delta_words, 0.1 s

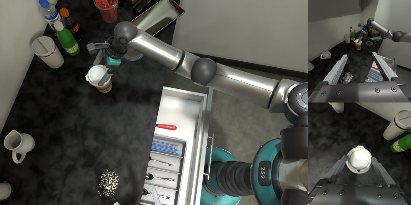R -193 741 368, -52 84 -15, -28 0 96, 77. L -32 557 -53, -31 34 89, 94 -6 35, 80. Camera 1015, 2 95 32, 100 -2 0

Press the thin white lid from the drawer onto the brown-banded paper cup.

R down 2 tipaway 0 close 17 L right 0
